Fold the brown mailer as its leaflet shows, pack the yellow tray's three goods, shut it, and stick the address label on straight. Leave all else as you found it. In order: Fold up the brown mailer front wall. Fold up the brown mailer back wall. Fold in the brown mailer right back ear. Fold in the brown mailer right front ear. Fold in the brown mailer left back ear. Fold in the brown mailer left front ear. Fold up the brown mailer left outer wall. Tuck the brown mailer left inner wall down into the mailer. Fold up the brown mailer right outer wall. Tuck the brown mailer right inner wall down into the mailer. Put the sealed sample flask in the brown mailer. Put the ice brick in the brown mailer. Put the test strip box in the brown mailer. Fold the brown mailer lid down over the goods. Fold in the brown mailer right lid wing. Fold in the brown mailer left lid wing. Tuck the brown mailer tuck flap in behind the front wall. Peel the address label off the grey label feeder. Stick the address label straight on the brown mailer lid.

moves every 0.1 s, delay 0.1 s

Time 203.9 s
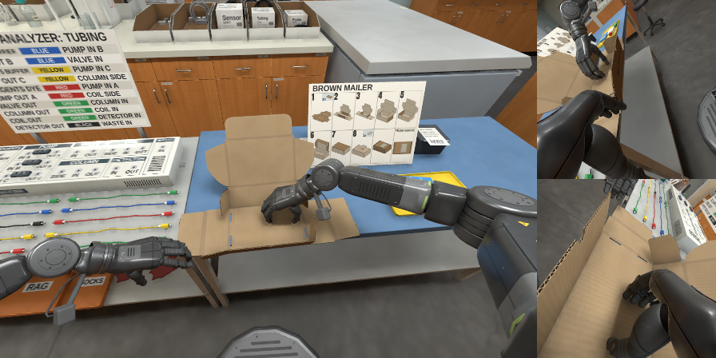C547 R510644343496600501400496505060t516507624i521582625m504582625r488583622l473586609e598579304 L437640298517598507408519466096t515512623i521396625m504394625r488393622l472396602e364563234 E497546

L513506476500502498500
R502512499 L518505480
L525506487500501498500
Rm500501500 L529508495
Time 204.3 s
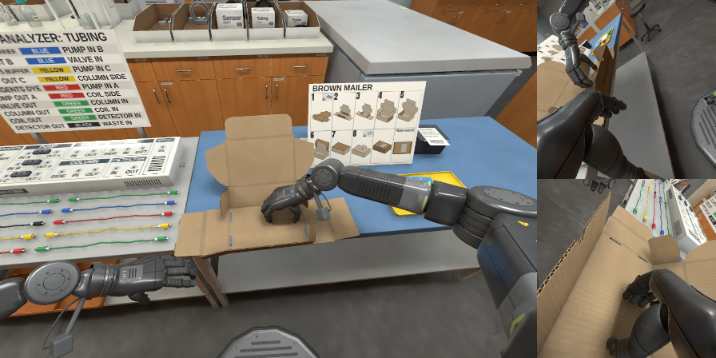C547 R510644344496600501400496505060t516507624i521582625m504582625r488583622l473586609e598579304 L444642290520598507408521467096t515512623i521396625m504394625r488393622l472396602e363562233 E497546

R503512499 L531510503
L528509508
L519506507
hold
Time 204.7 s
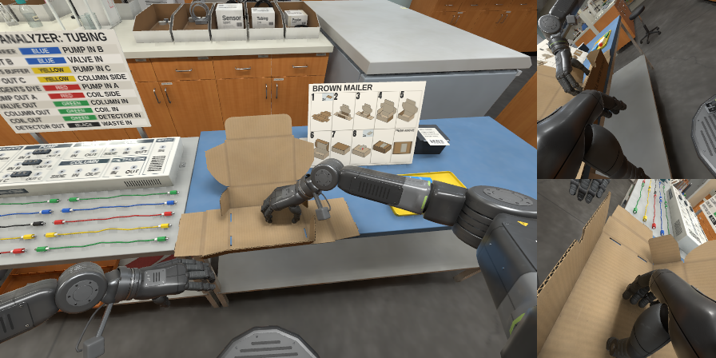C547 R510644344496600501400496505060t516507624i521582625m504582625r488583622l473586609e598579304 L453646291520598507408522468096t515512623i521396625m504394625r488393622l472396602e366572236 E497546

hold
L500500501
hold
hold
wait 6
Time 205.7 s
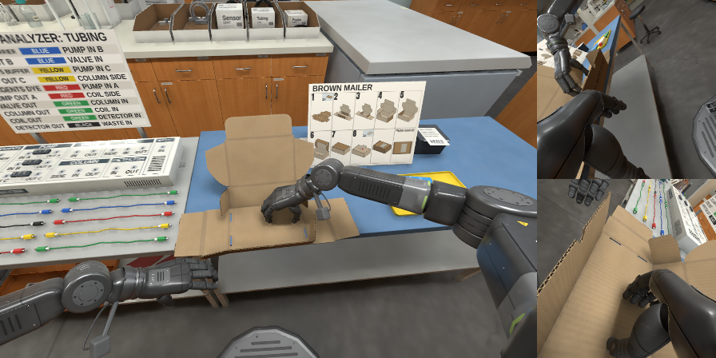C547 R510644344496600501400496505060t516507624i521582625m504582625r488583622l473586609e598579304 L454646291520598507408521468096t515512623i521396625m504394625r488393622l472396602e366575236 E497546

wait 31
L501500507
L500500512
L499498515
L499497515500500501500
L499496515
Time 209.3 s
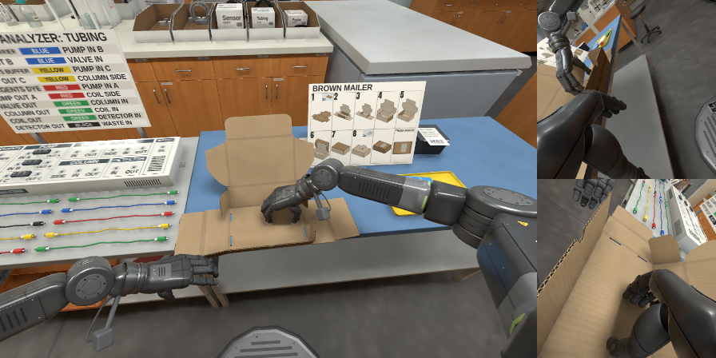C547 R510644344496600501400496505060t516507624i521582625m504582625r488583622l473586609e598579304 L454646294520598507408521468096t515512623i521396625m504394625r488393622l472396602e367576238 E497546

L499495515
L499494515500500501500
L500494515l499500500
L499494515
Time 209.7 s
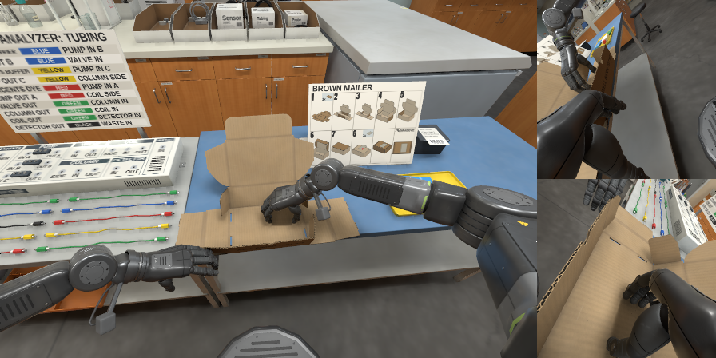C547 R510644344496600501400496505060t516507624i521582625m504582625r488583622l473586609e598579304 L453644300519598507407520468096t515512623i521396625m504394625r488393622l473396602e368579240 E497546

L498495515499500501500l499500500
L497495515499501501500
L497496516e502501509
L497496516500501501500e501501509
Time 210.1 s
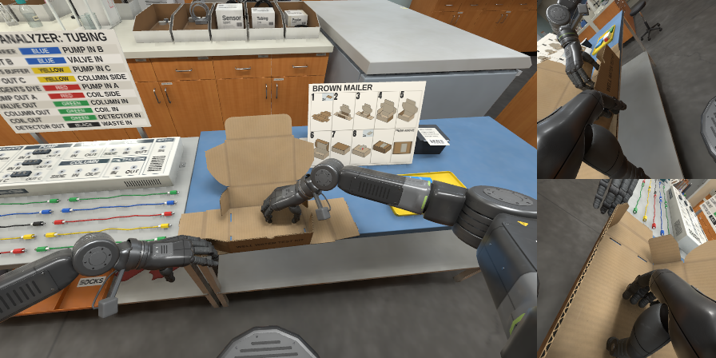C547 R510644344496600501400496505060t516507624i521582625m504582625r488583622l473586609e598579304 L452642305518598506407519469096t515512623i521396625m504394625r488393622l473397603e369580243 E497546

L498496515l498499500
L499496515499501501500
L500495516l498500500
L501496516500501501500
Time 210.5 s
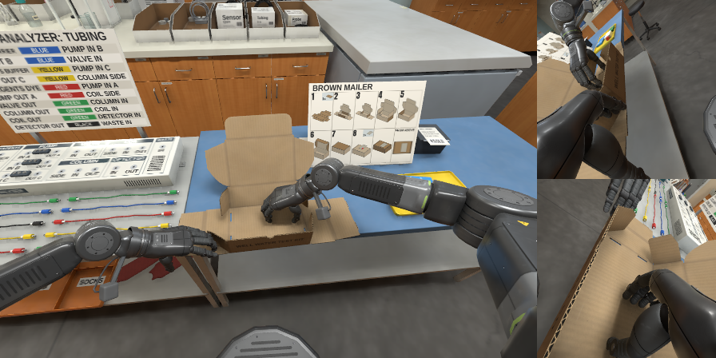C547 R510643343496600501400496505060t516507624i521582625m504582625r488583622l473586609e598579304 L451640310517598506406518470096t515512623i521396625m504394625r488393622l472397603e370581247 E497546

L502496515500501501500
L503496515500502501500l499498499
L503496515
L504496515499502501500r499499499
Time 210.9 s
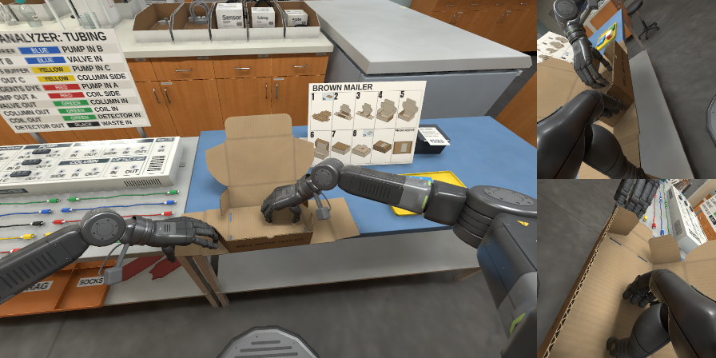C547 R510643343496600501400496505060t516507624i521582625m504582625r488583622l473586609e598579304 L451639316516599506406517472096t515512623i521396625m504394625r488395622l471396602e372584251 E497546

L503496515r499498499l501500500
L504496516500502501500
L505497515500502501500m500499500
L507496514500502502500m500498500
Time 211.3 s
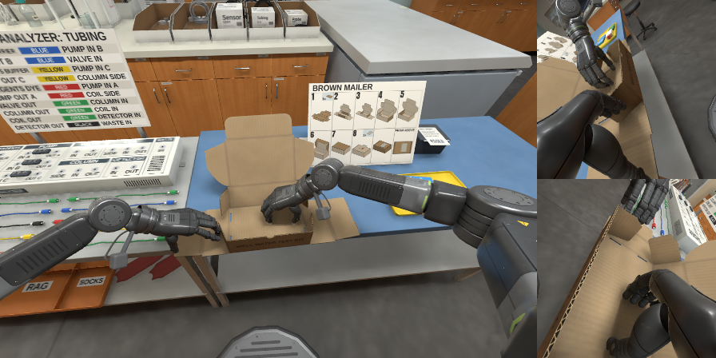C547 R510643343496600501400496505060t516507624i521582625m504582625r488583622l473586609e598579304 L452638321515599505405516474096t515512623i521396625m504395625r487393621l472396602e374586255 E497546

L508496511499503502500
L510496509499504502500
L512497507499505502500m499498500
L513497506500505503500
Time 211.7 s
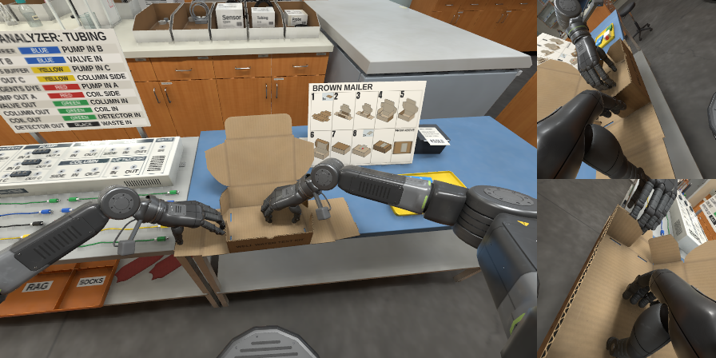C547 R510643343496600501400496505060t516507624i521582625m504582625r488583622l473586609e598579303 L455636325513599503404514478096t515512623i521396625m504394625r487393621l472396602e377588260 E497546

L514497506500505503500
L515497505499505502500
L514498505499505502500
L514500502500505501500
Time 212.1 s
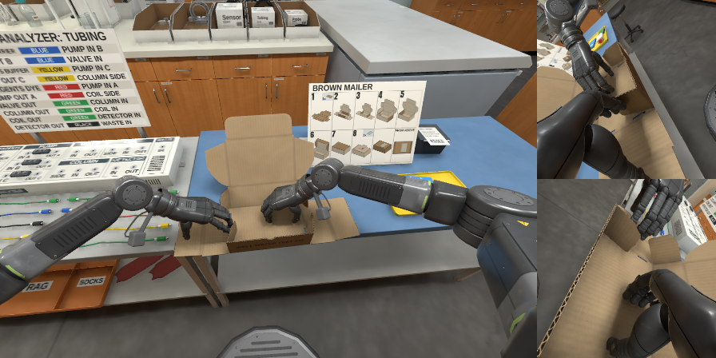C547 R510643343496600501400496505060t516507624i521582625m504582625r488583622l473586609e598579303 L460635327510599502402510485096t515512623i521397625m503393625r487393621l472396602e382590268 E497546

L514501500500504501500i500497499m501501500
L513502497500504500500i500496499
L512501497500504500500
L508501498i501496499
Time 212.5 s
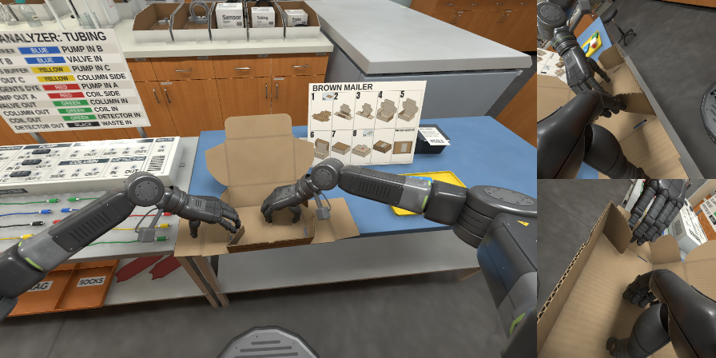C547 R510643343496600501400496505060t516507624i521582625m504582625r488583622l473586609e598579303 L465635326509600501401509490096t515512623i521396625m504393625r487393621l472396602e384591270 E497546

L504500500
hold
hold
hold
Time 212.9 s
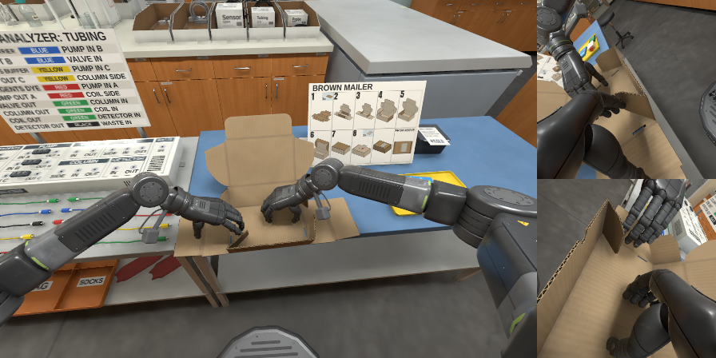C547 R510643343496600501400496505060t516507624i521582625m504582625r488583622l473586609e598579303 L467636326509600501401509492096t515512623i521393624m504393625r487393621l472396602e385592271 E497546

hold
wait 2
Li500499500
Li500501500
Li500501500
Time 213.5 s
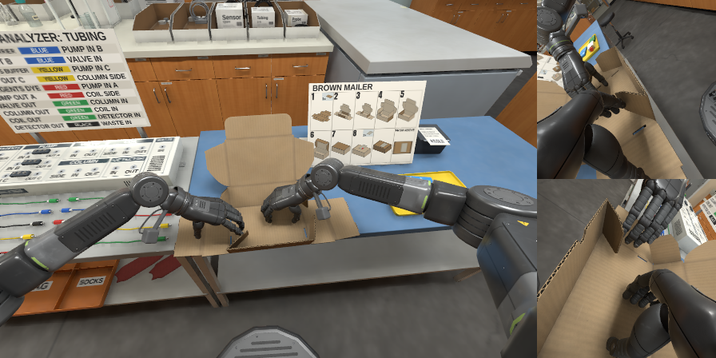C547 R510643343496600501400496505060t516507624i521582625m504582625r488583622l473586609e598579303 L467636326509600501401510492096t515513623i521393624m504393625r487393621l472396602e385592271 E497546

hold
hold
Li500495498
L499500501
L490499503500497499500i501493498
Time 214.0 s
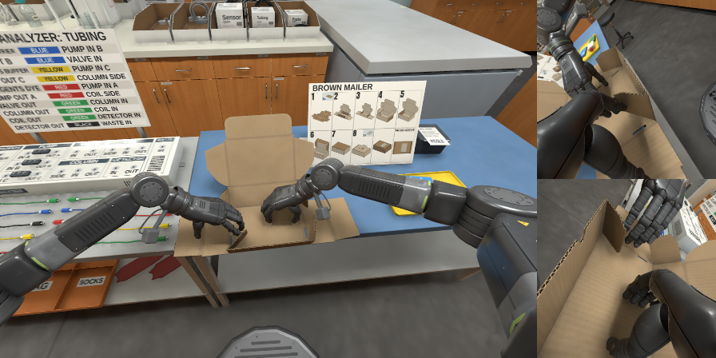C547 R510643343496600501400496505060t516507624i521582625m504582625r488583622l473586609e598579303 L467636326510600501401510492096t515512623i521398625m504393625r487393621l472396602e385592271 E497546

L478498506500493499500
L469500502500490498500i501494498
L467502496500490498500
L468503489500490498500i500501501
